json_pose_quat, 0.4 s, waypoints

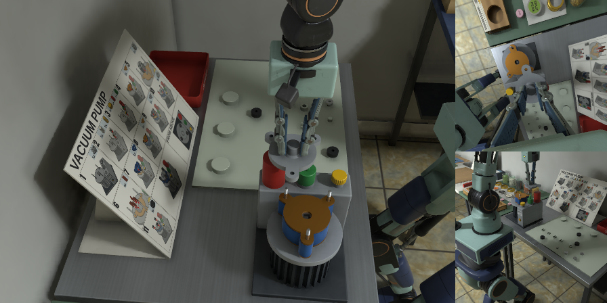R 455 72 279, 0 0 -100, 98 -18 0, 23. Base. Camera 602 641 873, -4 -68 -73, -100 9 -2
{"arm": {"position": [0.455, 0.072, 0.279], "rotation": [0.002, 0.768, 0.640, -0.001], "gripper": 0.023}, "base": [0.000, 0.000, 0.000]}

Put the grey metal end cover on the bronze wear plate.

{"arm": {"position": [0.441, 0.139, 0.264], "rotation": [0.001, 0.769, 0.640, 0.001], "gripper": 0.000}}
